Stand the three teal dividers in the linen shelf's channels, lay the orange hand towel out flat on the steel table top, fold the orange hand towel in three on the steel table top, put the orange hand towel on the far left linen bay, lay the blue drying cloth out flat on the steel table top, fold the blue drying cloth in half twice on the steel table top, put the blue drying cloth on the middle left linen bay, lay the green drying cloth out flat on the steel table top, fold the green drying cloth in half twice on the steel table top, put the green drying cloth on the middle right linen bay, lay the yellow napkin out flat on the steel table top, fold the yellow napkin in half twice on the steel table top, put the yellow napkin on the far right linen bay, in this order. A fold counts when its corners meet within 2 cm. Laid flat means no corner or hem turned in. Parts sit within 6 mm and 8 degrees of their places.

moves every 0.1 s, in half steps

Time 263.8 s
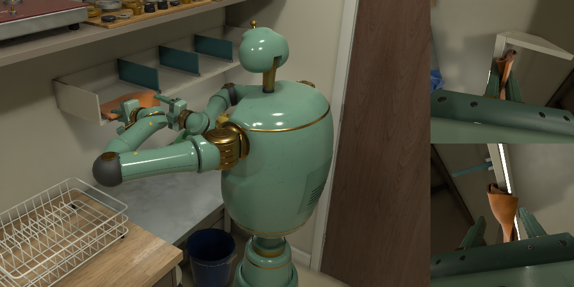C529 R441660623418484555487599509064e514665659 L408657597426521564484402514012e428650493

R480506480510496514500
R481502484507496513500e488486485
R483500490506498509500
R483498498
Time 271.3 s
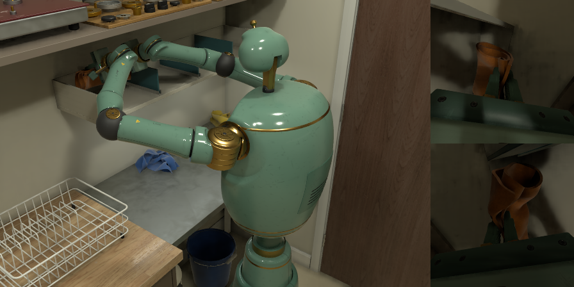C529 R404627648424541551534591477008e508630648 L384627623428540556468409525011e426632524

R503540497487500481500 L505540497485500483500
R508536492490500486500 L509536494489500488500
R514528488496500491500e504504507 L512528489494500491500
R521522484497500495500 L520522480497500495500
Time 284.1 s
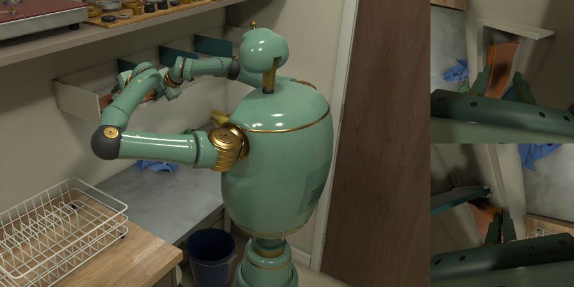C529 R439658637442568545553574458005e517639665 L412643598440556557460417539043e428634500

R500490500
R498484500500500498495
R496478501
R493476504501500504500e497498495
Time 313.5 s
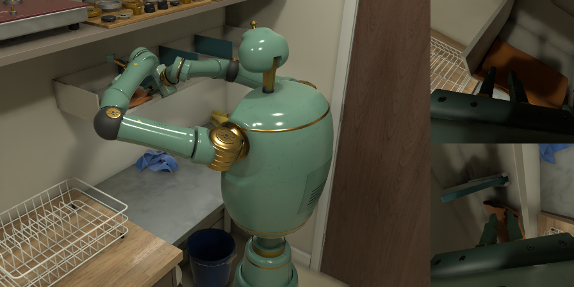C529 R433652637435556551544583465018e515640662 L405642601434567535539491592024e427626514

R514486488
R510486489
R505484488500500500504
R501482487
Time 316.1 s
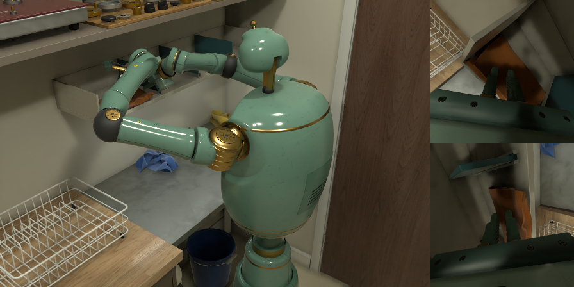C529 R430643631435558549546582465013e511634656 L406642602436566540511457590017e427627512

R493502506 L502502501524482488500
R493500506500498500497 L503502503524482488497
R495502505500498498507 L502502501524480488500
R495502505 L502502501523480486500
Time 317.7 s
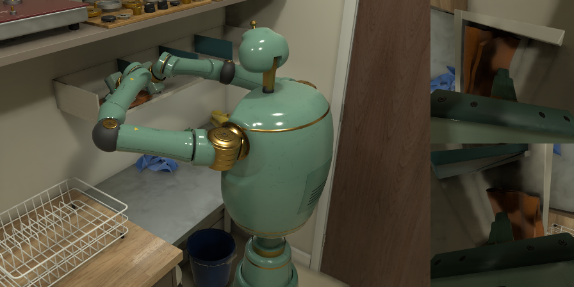C529 R421651637435559548548581465000e510640655 L399651609434559547452419535000e425635513

R498524500 L499524502
R498518500 L500518500
R500510500 L502510500
hold
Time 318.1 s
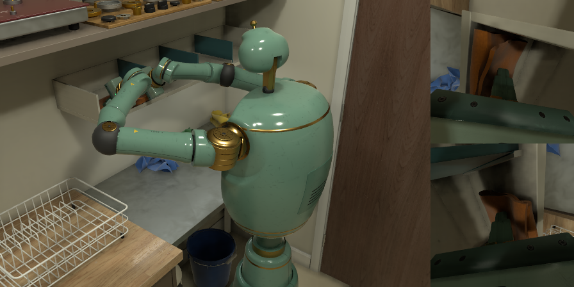C529 R421654637435559548547581465000e510643655 L398655609434558548453419534000e425637513

L500502500
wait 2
R504502499 L504500499
R508502498 L508502498
R512502497 L510502498
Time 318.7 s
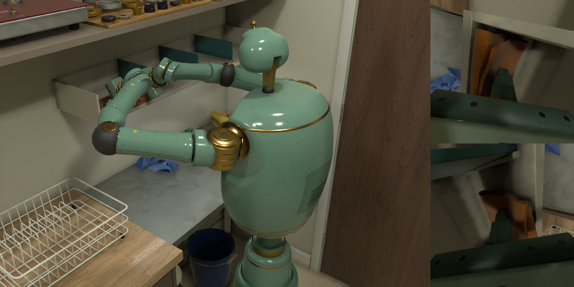C529 R421655637434559548547581466000e510643656 L399655609434558548453419534000e425637513

R516500498 L514500497
R520502497 L517500496
R521502495 L519500495
R521502495 L520500497
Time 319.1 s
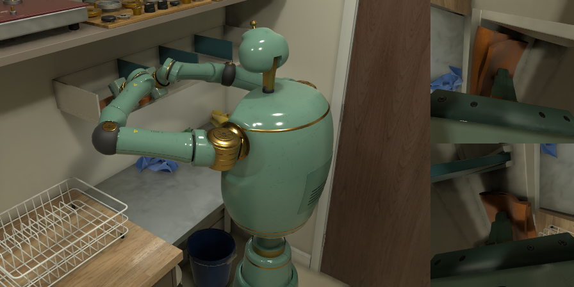C529 R425655636434558548547581466000e511643658 L402655609434558548453419534000e425637513

R521502495 L520500497
R519502495 L518500497
R517500496 L515500496
R513500495 L514502497
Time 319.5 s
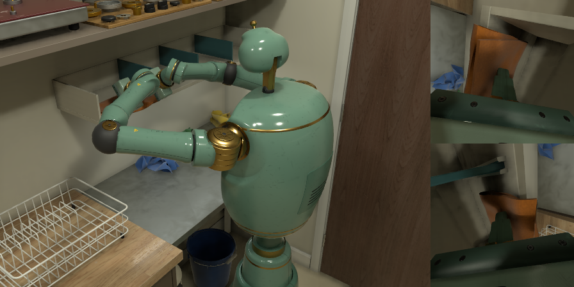C529 R428655635434558548547581466000e512642659 L406655608434558548453419534000e425636513

R510502498 L510502498
R506502499
R504500499
hold
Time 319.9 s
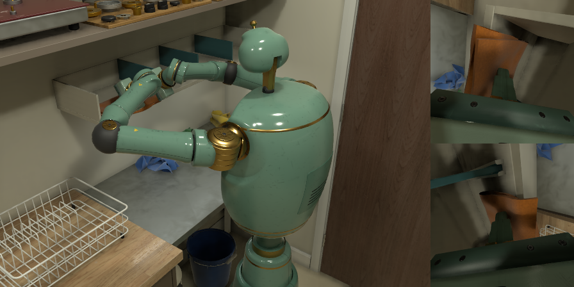C529 R430654634434559548547581466000e513642660 L407655608434558548453419534000e425636512

hold
R502502500
R502500500 L502500500
R502494500 L502492500
R504484499500500500514 L502484500500500500514
R506474499500500500508 L503474497500500500508
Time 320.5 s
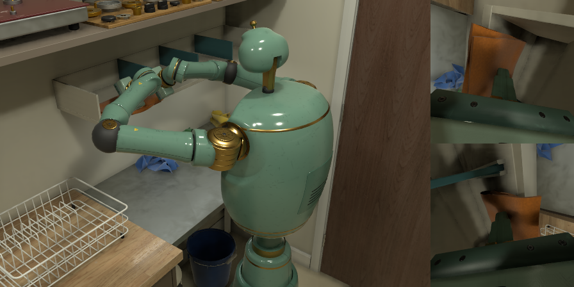C529 R430653634435559548548581466000e513641660 L407653608434559548453419534006e425635513

R510468498500500500510 L504468493500500500505
R514474497 L507472486500502500500
R515480494500500500505 L508480482502504501504
R520484491 L510486475503508505500
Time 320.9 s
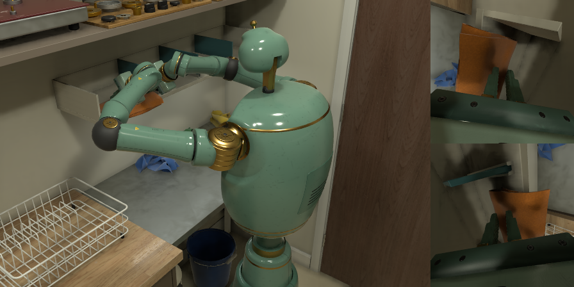C529 R432648634434559547548581465015e513637660 L408648606435558548453419535015e426633510

R526488489500500500504e506492507 L514490467506510507504
R530492486 L517492463505510505500
R533494483500500500505 L519494460505510505505
R533496485 L517494463504510507500
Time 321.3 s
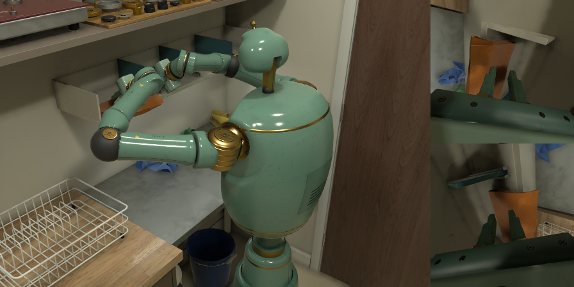C529 R438646631434558547547581466024e515635661 L411646597436553556460415535024e427636499

R531498486500500500503 L516496467506510507503
R526502487506498507500 L514504474506506507500
R520510489512498515500 L513510478508502508500
R518520491513498517500 L513518484508500508500
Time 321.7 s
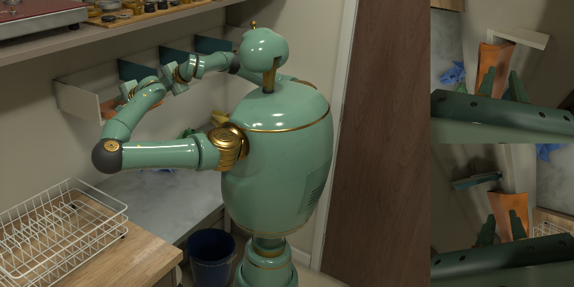C529 R444647628430552549543585470027e517633663 L415647591436546562467411532027e430639490

R516524492510496516503 L509522487506500507503
R513520493509498512500 L506520492505500505500e506508482
R509514496506498509500e497516505 L505516495
R505508497503498505500 L505508495502500501500
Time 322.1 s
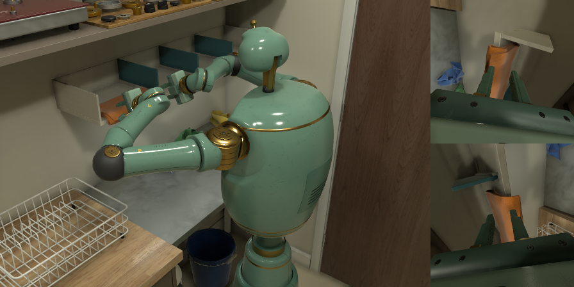C529 R447651627424541551534591477030e518636665 L416651589434541563470409528030e431642487

hold
hold
hold
R504504499503500503505 L500502500500500500505
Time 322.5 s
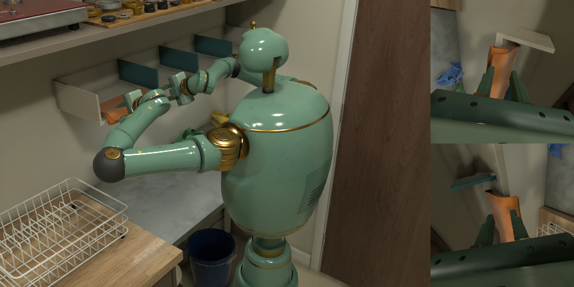C529 R447651627424541551534591477030e517637665 L416651589434541564471409528030e431643486

R506510499506500509506 L500508500500500500506
R505514497510500514500 L500512500
R503516497513500519506 L498514499500500500506
R503518497516500523500 L498518499
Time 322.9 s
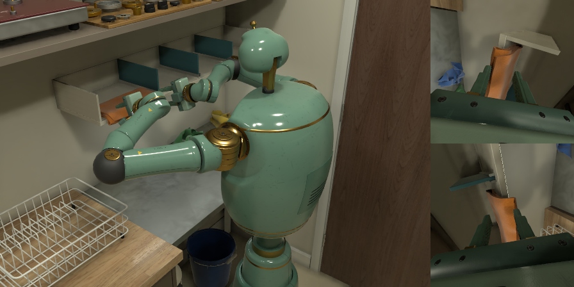C529 R448654626420529553524596484042e517639665 L416654589434541563471409528042e431644486

R503518497517498525506 L498520500500500500505
R500518500514498521500 L497520505503500503500
R495516503510500514505 L494516508505502505503
R489514507 L490514509506502507500
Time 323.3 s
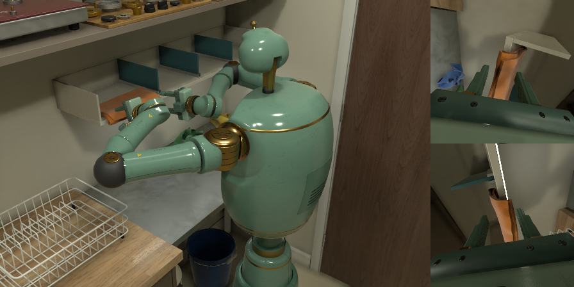C529 R448658626417511554509599494053e516644665 L415658590434538565472408526050e431646485

R485512508500498502503 L488512511508502508500
R486510510500498500500 L490508511508502508500
R488504509 L494506508505502505500
L497502505
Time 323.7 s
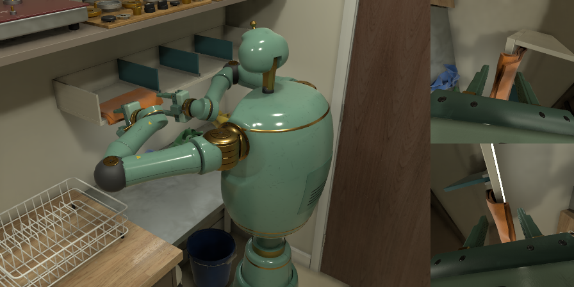C529 R444660628416510554509599494056e516644665 L413660592433531567478405522050e431649485

L500500500500500502505
hold
R500500502 L500500500500500500497
R500500502
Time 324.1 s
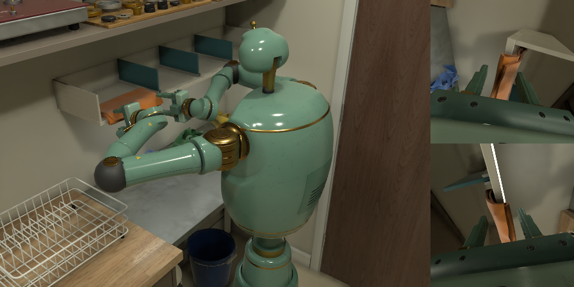C529 R444660628416510554509599494056e517643665 L412660592433531567478405522052e431649485

hold
L502498500
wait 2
R500498502500500500503 L500496500500500500503
R499496502500500500495 L500492498500500500495
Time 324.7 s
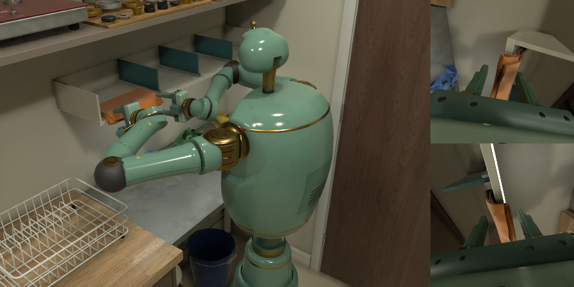C529 R444660629416510554509599494059e517643665 L412660592433531567478405522055e431649485

R499494504 L499490496
R497490505500500500490 L499488496500500500488
R499488504 L500484498
R499488504500500500493 L500484498500500500494
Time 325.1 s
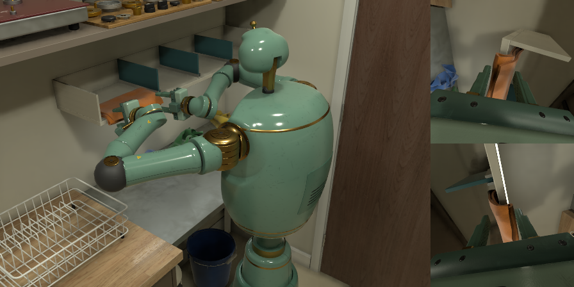C529 R443659630416510554509599494047e517642666 L412658592433531567478405522043e431648485

R500486502 L501484498
R502484500500500500493 L502484500500500500495
R502482500 L500486500
R498484500500500500495 L499488502500500500496
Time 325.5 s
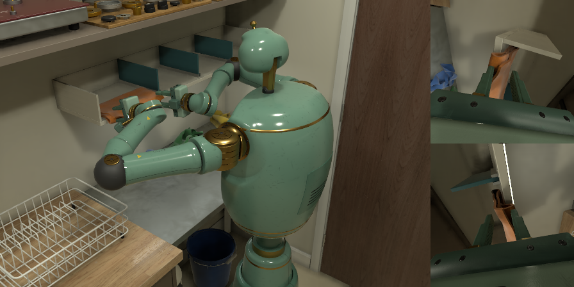C529 R443656630416511554509599494033e518640666 L412655592433531567478405522032e431647485

R495486503 L497490503
R493490504500500500497 L493492504
R495492505 L493496504
R497494505 L497498505
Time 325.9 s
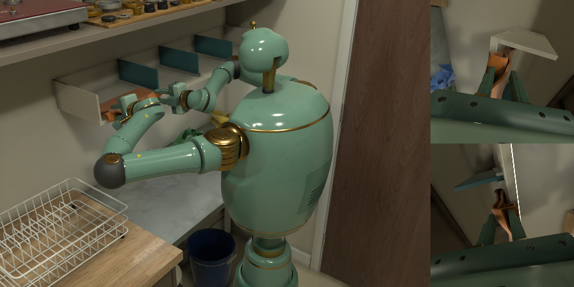C529 R442654631416511554509599494025e518639666 L411653592433531567478405522028e431647486

hold
R500498500 L500498500500500500503
hold
L500500500500500502497
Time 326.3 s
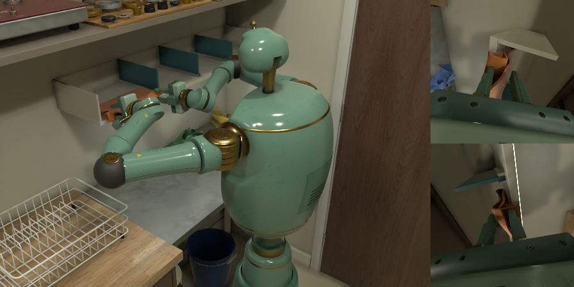C529 R442653631416511554509599494025e519638667 L410653593433531567478405522031e431647486

hold
L502500500500500500500
L502498500
hold
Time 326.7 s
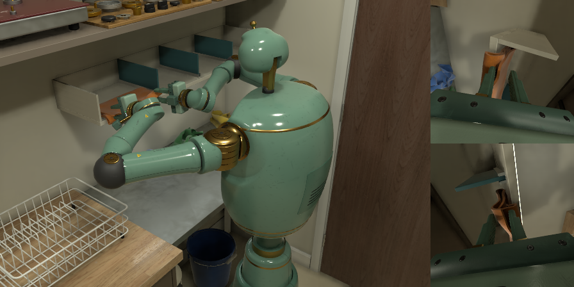C529 R442653631416511554509599494025e518638667 L410653593433531567478405522026e431647486

hold
R502500500500500500497 L500500500500500500496e501492498
R504500499500500500504 L500502500500500500493
hold
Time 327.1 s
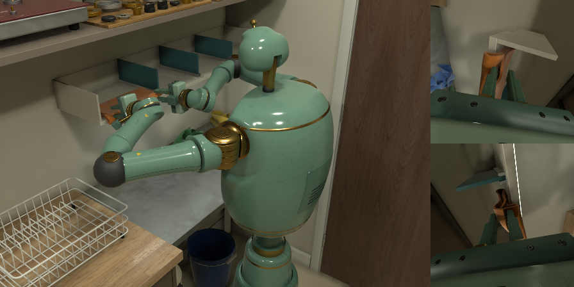C529 R442653631416511554509599494019e519638666 L410653593433531567478405522019e431646486

R503500497500500500497 L502502500500500500496
L500500500
R501500498500500500495 L500502500500500500496
hold
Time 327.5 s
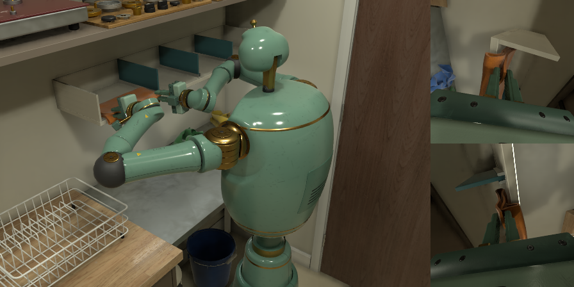C529 R442653631416511554509599494011e518638666 L410654593433531567478405522011e431646486

R502500500500500500496 L502502500500500500497
hold
R500500502500500500495 L502502500500500500495
R500500500
